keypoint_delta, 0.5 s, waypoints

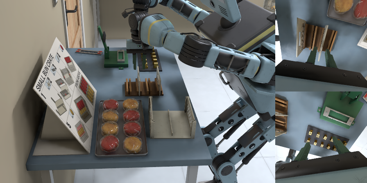R 21 608 1553, 0 100 0, -58 0 82, 75. L 14 643 1304, 1 100 -1, -100 1 -5, 28. Base. Camera 756, 1 51 86, 100 -1 0

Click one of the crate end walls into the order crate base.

R500500499 L499538500498500502498500502 B500500500
